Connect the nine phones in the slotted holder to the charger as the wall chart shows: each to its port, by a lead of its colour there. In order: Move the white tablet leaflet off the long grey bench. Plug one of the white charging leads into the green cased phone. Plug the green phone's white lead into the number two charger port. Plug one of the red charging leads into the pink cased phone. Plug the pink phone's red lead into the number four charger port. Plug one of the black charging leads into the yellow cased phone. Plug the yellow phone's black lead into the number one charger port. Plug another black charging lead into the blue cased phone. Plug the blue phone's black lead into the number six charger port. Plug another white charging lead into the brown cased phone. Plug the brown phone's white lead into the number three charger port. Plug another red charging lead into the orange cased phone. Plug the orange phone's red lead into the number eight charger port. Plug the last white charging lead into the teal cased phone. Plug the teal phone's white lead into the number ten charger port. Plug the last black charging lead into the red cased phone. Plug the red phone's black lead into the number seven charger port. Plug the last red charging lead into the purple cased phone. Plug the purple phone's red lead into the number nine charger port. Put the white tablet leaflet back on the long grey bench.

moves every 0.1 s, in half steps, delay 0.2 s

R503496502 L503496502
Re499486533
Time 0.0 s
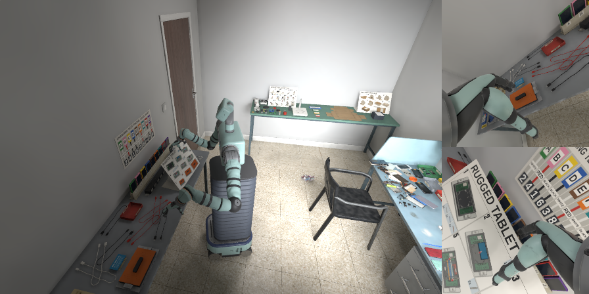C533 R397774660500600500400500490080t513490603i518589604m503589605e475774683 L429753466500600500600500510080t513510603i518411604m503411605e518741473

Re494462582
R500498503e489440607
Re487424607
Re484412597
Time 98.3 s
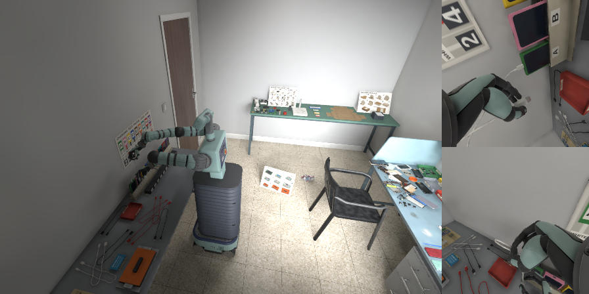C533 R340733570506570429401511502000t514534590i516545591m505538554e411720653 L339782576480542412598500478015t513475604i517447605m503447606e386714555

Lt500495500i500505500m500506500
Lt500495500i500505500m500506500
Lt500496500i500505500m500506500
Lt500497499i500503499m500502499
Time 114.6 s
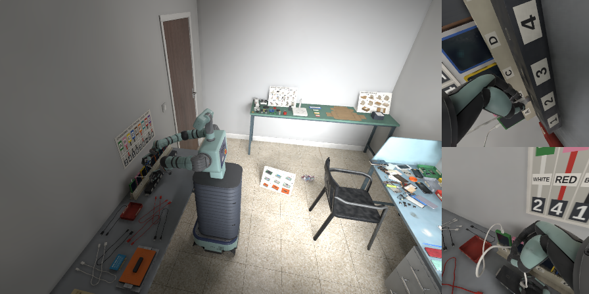C533 R344775607506570429401511502000t514534590i516545591m505538554e415752692 L346820613466544417592499462002t513469604i517455605m503455606e394749587

L497502495494496501500
L498500496496496502500
hold
L503502500
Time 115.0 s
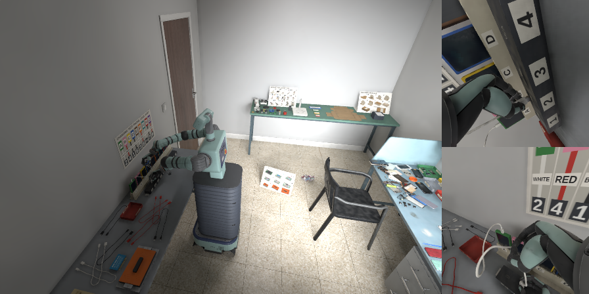C533 R344775607506570429401511502000t514534590i516545591m505538554e416752692 L345821613467542415593498463002t513469604i517455605m503455606e394750587

L501506498
L502506497502500504500
L504506498502500507500
L502506497
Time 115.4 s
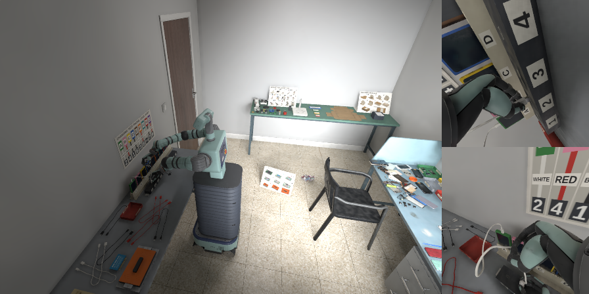C533 R344775607506570429401511502000t514534590i516545591m505538554e416752692 L345822613467541415593500464002t512469604i517455605m503455606e395752588

Lt505472486m501513493
hold
Lt506472486m500514492
Lm498516490
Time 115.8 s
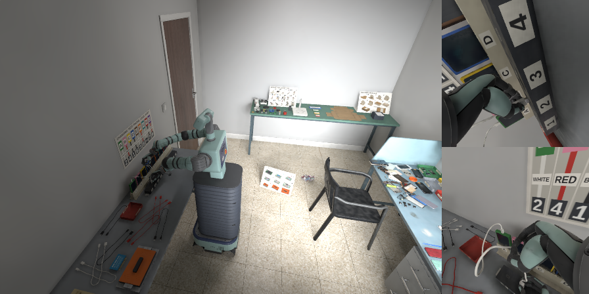C533 R344775607506570429401511502000t514534590i516545591m505538554e415752692 L345822613466540415593502464001t511469604i517455605m507454606e396753589

L502498497
L502492497t507472486m500514492
L500486497
L500484497m501512493
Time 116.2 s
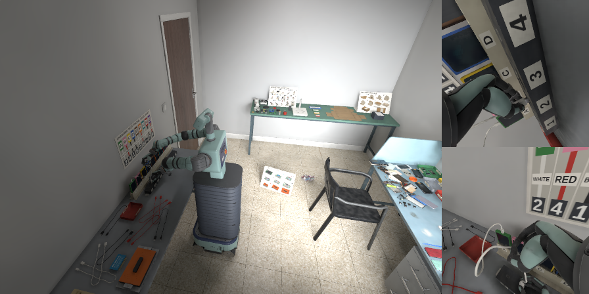C533 R344775607506570429401511502000t514534590i516545591m505538554e415752692 L345822613466541415593501464002t512469604i517455605m503455605e396752588

L501488498
hold
Lt504471485m497515491
hold
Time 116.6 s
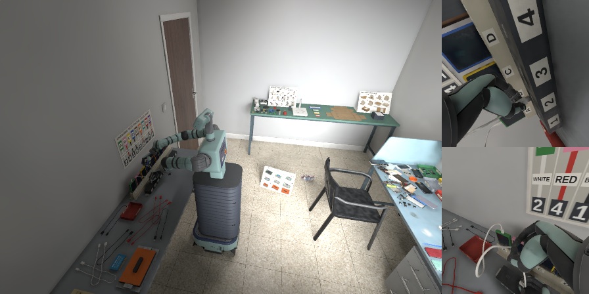C533 R344775607506570429401511502000t514534590i516545591m505538554e415752692 L345820613467541415593501464002t514470604i518455605m507456605e395751588

hold
Lm499511493
hold
R502494497 L502494497
